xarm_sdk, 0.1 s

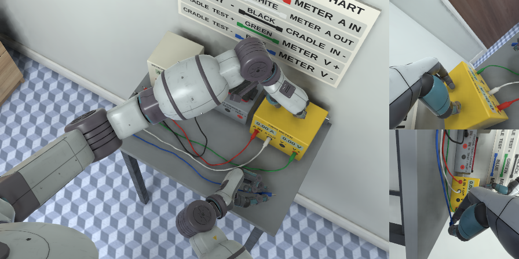R 572 -215 56, 38 -78 -50, 91 41 5, 0, tips 21 44 153, 25 70 156, 9 56 80. L 800 -169 145, 27 -1 -96, 1 100 -1, 20, tips 20 -31 152, 22 -88 154, 9 -54 91. Base. Camera 156 -221 1290, 36 20 -91, 49 -87 0
right.set_servo_cartesian([572.2, -214.9, 55.8, 173.9, 59.9, 108.8])
right.set_gripper_position(0)
right.move_thumb(21.2, 44.3, 153.3)
right.move_index(24.6, 70.1, 155.8)
right.move_middle(9.0, 55.6, 80.1)
left.set_servo_cartesian([800.4, -168.7, 145.1, -179.3, 15.5, 179.8])
left.set_gripper_position(145)
left.move_thumb(20.3, -30.5, 152.1)
left.move_index(22.2, -88.4, 154.0)
left.move_middle(8.8, -54.1, 90.5)
base.move(0.0, 0.0, 0.0)

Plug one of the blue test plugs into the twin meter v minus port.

right.set_servo_cartesian([581.9, -213.3, 57.2, 173.9, 60.0, 115.8])
right.move_thumb(23.2, 56.8, 149.7)
right.move_index(26.5, 57.6, 151.8)
right.move_middle(9.0, 55.9, 79.8)
left.set_servo_cartesian([801.7, -166.7, 132.1, -179.9, 15.0, 179.7])
left.set_gripper_position(174)
left.move_thumb(21.8, -27.4, 153.0)
left.move_index(22.1, -88.6, 154.9)
left.move_middle(8.8, -54.2, 90.3)
base.move(0.1, 0.0, 0.0)
